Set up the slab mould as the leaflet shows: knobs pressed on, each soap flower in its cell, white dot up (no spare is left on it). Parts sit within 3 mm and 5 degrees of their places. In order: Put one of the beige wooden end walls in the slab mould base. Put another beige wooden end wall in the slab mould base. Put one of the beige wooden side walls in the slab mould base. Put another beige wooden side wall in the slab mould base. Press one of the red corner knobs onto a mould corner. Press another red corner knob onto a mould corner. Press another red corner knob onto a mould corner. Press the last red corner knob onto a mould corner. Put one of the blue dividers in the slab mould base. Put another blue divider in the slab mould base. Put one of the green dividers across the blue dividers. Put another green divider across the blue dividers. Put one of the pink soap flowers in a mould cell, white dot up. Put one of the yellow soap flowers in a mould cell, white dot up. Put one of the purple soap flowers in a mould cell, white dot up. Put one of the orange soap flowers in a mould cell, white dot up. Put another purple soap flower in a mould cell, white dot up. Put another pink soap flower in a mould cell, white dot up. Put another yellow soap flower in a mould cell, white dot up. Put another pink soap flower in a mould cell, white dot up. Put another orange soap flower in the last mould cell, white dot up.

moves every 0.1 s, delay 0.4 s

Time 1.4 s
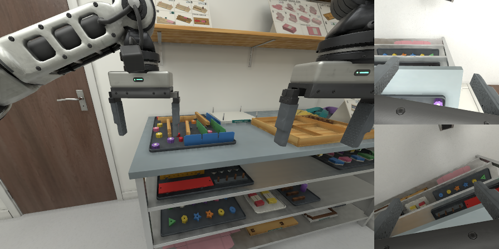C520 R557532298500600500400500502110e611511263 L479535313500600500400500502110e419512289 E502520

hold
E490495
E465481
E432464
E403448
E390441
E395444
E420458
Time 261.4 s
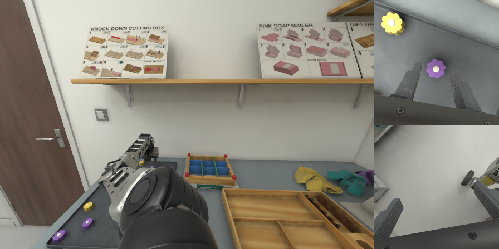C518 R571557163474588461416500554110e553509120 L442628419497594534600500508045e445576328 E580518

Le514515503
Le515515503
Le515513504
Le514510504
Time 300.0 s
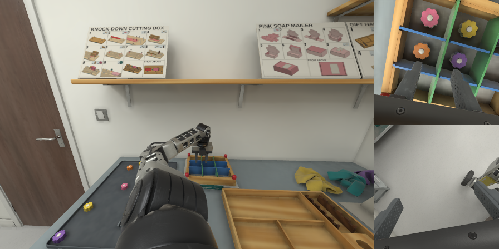C518 R571557163474588461416500554110e553509119 L515615407500598520600499500045e466573344 E580518

L456501489501494500500
L456502490501494501500
L456506490501494501500
L456509489501494501500
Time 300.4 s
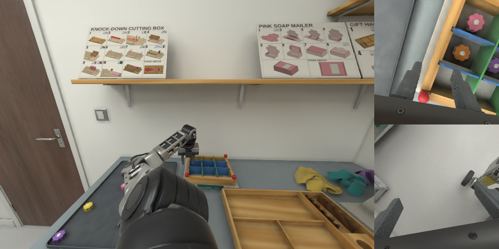C518 R571557163474588461416500554110e553509120 L495615402498598522600500510045e455580334 E580518

L457511489501494500500e483510474
L458511489502495500500e485509474
L457512489502495501500e486506474
L457511489501494501500e487504475
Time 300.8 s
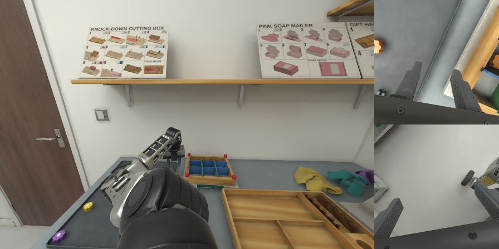C518 R571557163474588461416500554110e553509120 L476617397495597524598500519045e445583323 E580518

L456510489501494501500
L456508489501495501500
L456506489501495500500
L455506489502494500500
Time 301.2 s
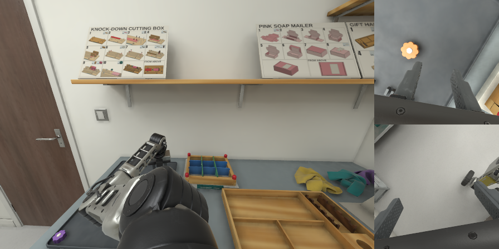C518 R571557163475588461416500554110e553509120 L455623392492596525596500528045e439586312 E580518

L455506489502494501500
L456506489501494501500e498506484
L461505489501495501500e503511488
L466505490501496501500e501506490
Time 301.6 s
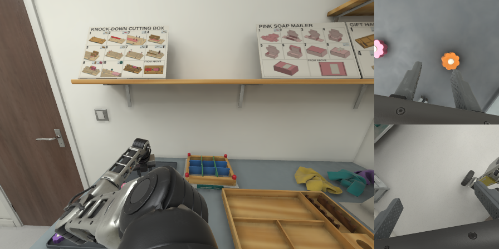C518 R571557163474588461416500554110e553509120 L435626386490596527593500536045e434586302 E580518

L473503493501497501500e498500493
L481502495501497501500
L490501498
hold
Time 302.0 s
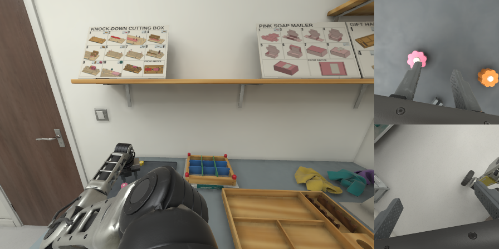C518 R571557163474588461416500554110e553509119 L420627382487595527591500542045e434588296 E580518

hold
hold
hold
L501505500
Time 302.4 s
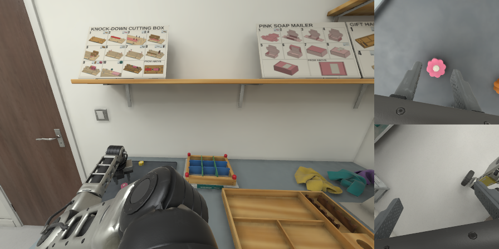C518 R571557163474588461416500554110e553509120 L415628381486595528590500544045e433588295 E580518

L501511501
L500515501
L500515501
L501513501
L500510501
hold
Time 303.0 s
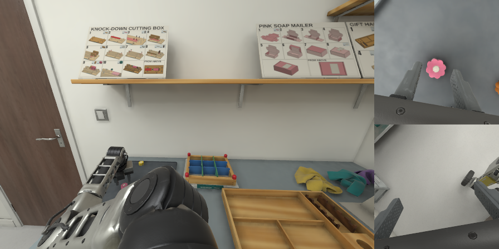C518 R571557163474588461416500554110e553509120 L415632381486595528590501544045e434589295 E580518

hold
hold
L500500500500500500496
hold
